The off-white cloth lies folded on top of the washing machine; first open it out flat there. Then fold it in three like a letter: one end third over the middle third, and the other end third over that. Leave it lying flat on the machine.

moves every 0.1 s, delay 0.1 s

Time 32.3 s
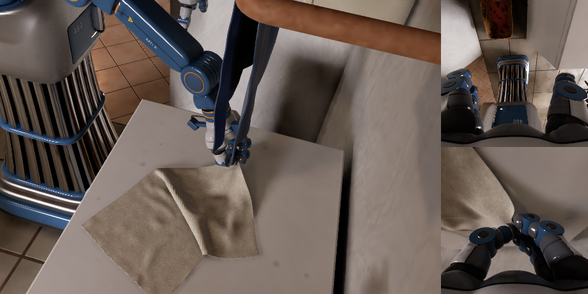C548 R523685414535592481544501590000t500494611i516508614m484508614e439610459 L492654502500600500475500403115t500572616i515429617m485429617e445562550

R496502526500485510500
R495501524501485510500
R493501522501485510500
R491503522501485510500
R491502522501486510500
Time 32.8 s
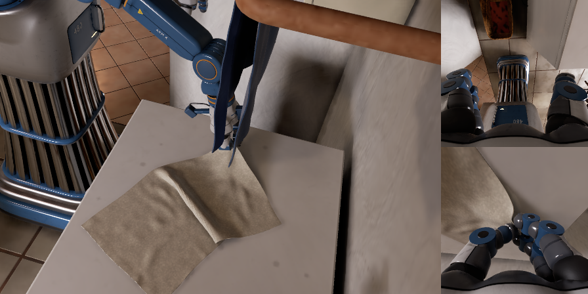C548 R520687427521597491516506599000t500494611i516508614m483508614e441609462 L492655502500600500475500403115t500572616i515429617m485429617e445562550

R490502522502486510500
R489503521502488509500
R488504519502491508500
R488503518502493507500
R487503518502494507500
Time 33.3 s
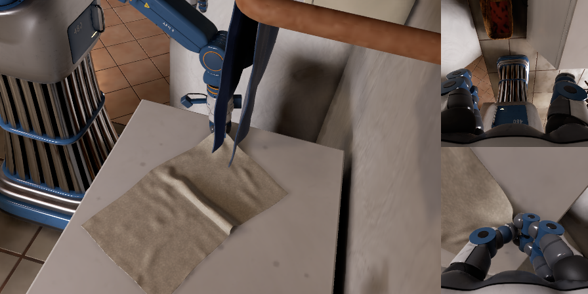C548 R514689437508600496497504600000t500494611i516508614m483508614e443607465 L492655502500600500475500403115t500572616i515429617m485429617e445562550

R487503518503494507500
R488503517503494506500
R493501511
R497500504500499501500
hold
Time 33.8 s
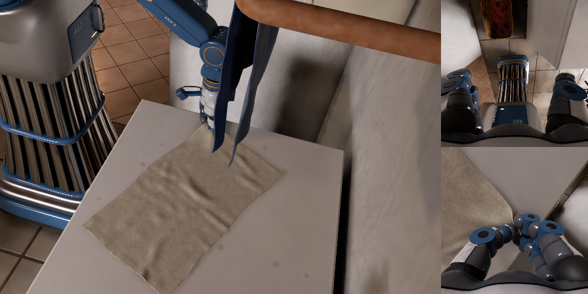C548 R510690443500600500489500599000t500494611i516508614m483508614e443604467 L492654502500600500475500403115t500572616i515429617m485429617e445562550

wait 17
Rt500502499i499498499m501498498
Rt500492502i499507501m501506501
R500499500t500482504i499518503m501518503
Rt500475504i499523503m502524503
Rt500478503m501519502
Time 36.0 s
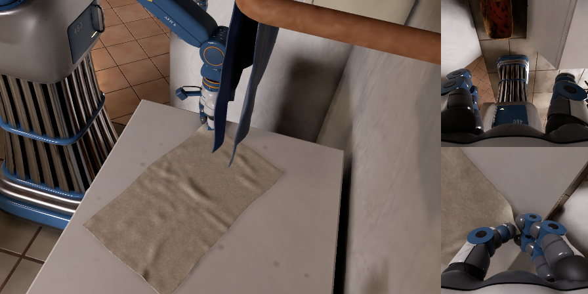C548 R510690443500600500489500599016t500481614i515520616m484519616e443604467 L492654502500600500475500403115t500572616i515429617m485429617e445562550

Rm501513501
hold
hold
Rm500502500
Rt500499500
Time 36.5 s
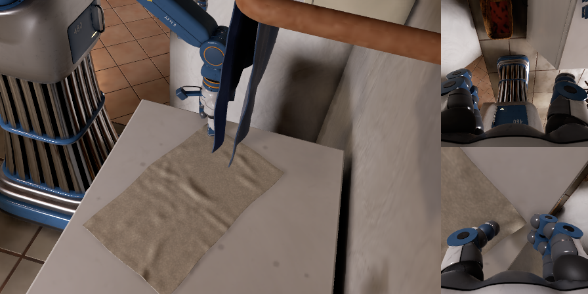C548 R510690443500600500489500599043t500466616i515532617m485532617e443604467 L492654502500600500475500403115t500572616i515429617m485429617e445562550

hold
R499499500i500501500
R499497500
R500493500
R500489500
R500485500
R500485500
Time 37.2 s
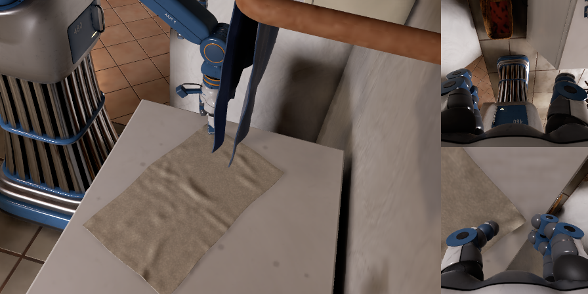C548 R510685443500600500489500599044t500466616i515533617m485532617e442601467 L492655502500600500475500403115t500572616i515429617m485429617e445562550

R499492501
R499498501
hold
hold
R502508501501500500500
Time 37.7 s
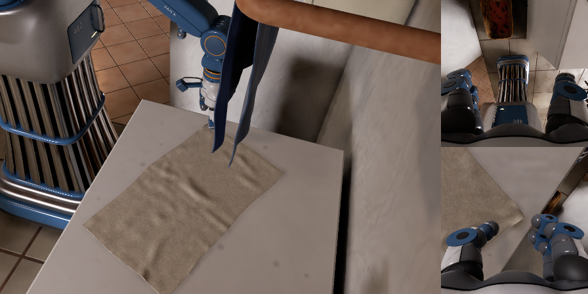C548 R510684443500600500489500599044t500466616i515533617m485532617e442599467 L492654502500600500475500403115t500572616i515429617m485429617e445562550

R504517502
R503517502501500500500
R502512501
R500510500
R499509500t500502500i500498500m500498500
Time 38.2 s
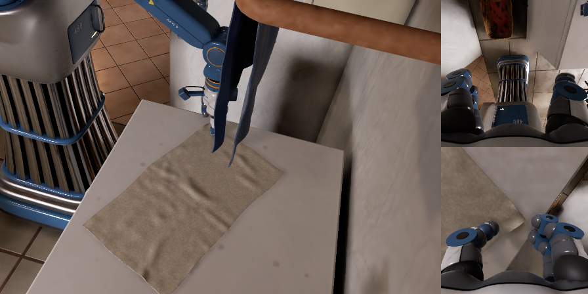C548 R511692444500600501489499599044t500466616i515533617m485532617e443608467 L492654502500600500475500403115t500572616i515429617m485429617e445562550

R500505499t500503500
R500502499t500502500
R500502499
R500502498t500505499i500496499m500496499
R500502498t500504500i500496500m500495500
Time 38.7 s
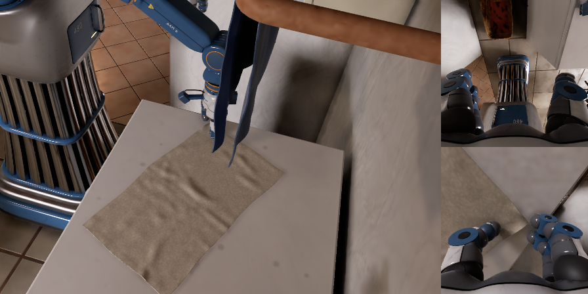C548 R511692443500600501489499599036t500471615i515530617m485529617e443610467 L492654502500600500475500403115t500572616i515429617m485429617e445562550

R500502498i500496500
R499502499t500503501i500496501m500496501
R499502499t500503501i500496500m500496500
R499502498t500503501i500496500m500495500
R499503498t500504501i500495500m500495500
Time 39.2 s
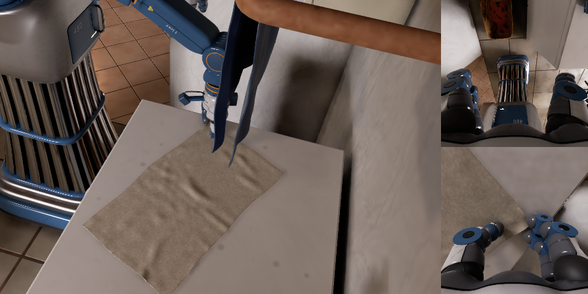C548 R512692442500600501489499599027t500475615i515525617m485524617e443611467 L492654502500600500475500403115t500572616i515429617m485429617e445562550

R499503498t500504500i500495500m500495500
R499503499t500500501i500499500m500499500
R499503500t500505498i500495498m500495498
Rt500509495i500492496m500491496
Rt500510495i500491496m500491496
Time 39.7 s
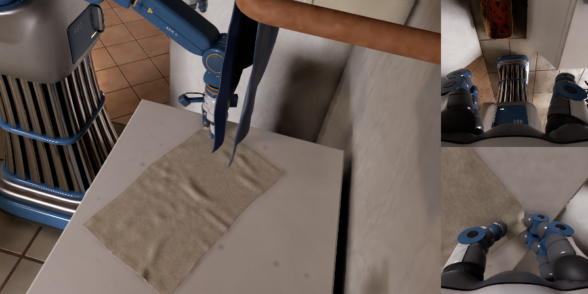C548 R512693441500600501489499599015t500481614i515519616m485518616e443612466 L492654502500600500475500403115t500572616i515429617m485429617e445562550

Rt500507497
Rt500503499i500497499m500497499
Rt500500501i500500501m500499500
Rt500498502i500502501m500501501
Rt500497503i500503502m500502502
R499499500t500496503m500503502
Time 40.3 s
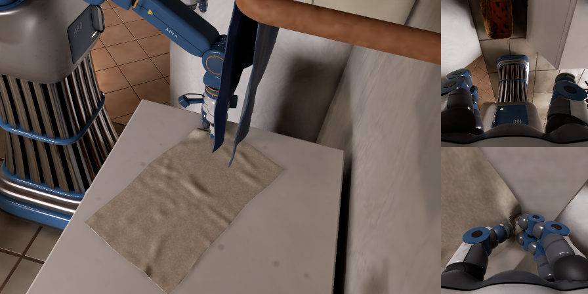C548 R511693441500600501489499599006t500486613i515516615m485514615e443613466 L492654502500600500475500403115t500572616i515429617m485429617e445562550

R499499500
Ri500502501
Rt500497501
Rt500497501m500501501
R500501499t500499500i500499500m500499500
R500501497t500504498i500495498m500496498
R500501496t500509495i500492496m500492495
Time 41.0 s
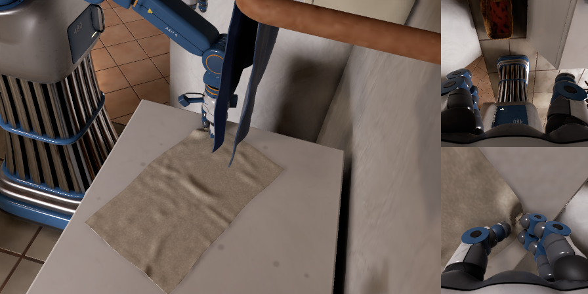C548 R511693440500600501489499599008t500485613i515516616m485515616e443613466 L492654502500600500475500403115t500572616i515429617m485429617e445562550

hold
Rm500495497
Rt500502499i500497499
Rt500501500m500498500
hold
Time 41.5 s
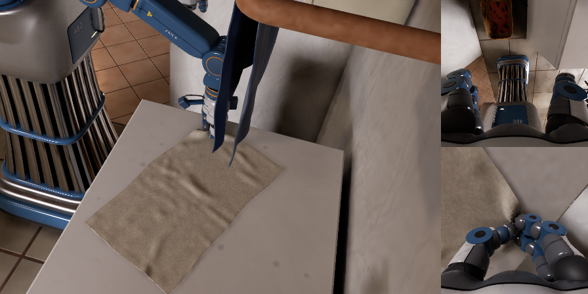C548 R512693440500600501489499599000t500492610i515509613m485507613e443614466 L492654502500600500475500403115t500572616i515429617m485429617e445562550

Rt500501500
Ri500499500
Ri500498500m500498500
Rt500502500
Rm500498499
Rt500502499i500498499m500498499
Rt500503499m500497499
Ri500498499
hold
R499498500i500498499
R499495499t500503498i500497499m500497498
R500492499
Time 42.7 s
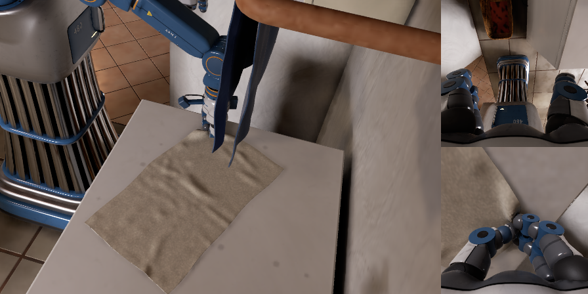C548 R511692440500600501489499599000t500494611i515507613m485506614e443613466 L492655502500600500475500403115t500572616i515429617m485429617e445562550

R500490499
R500487497
R500485495
R500488496m500497498
R500494498
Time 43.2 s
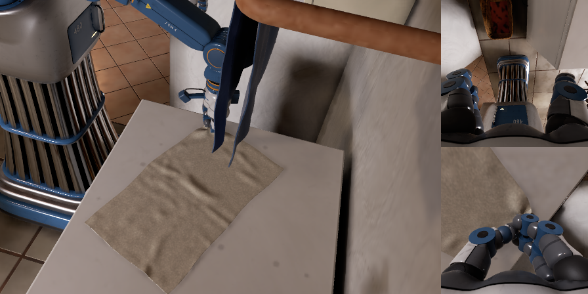C548 R512685438500600501489499599000t500494611i515507613m485506613e443610465 L492654502500600500475500403115t500572616i515429617m485429617e445562550

Rt500497506i500503507m500503507
Rt500497505i500501506m500501506
Rt500498504i500499504m500500504
Rt500500501m500497499
R499499501t500500499i500499499m500499499
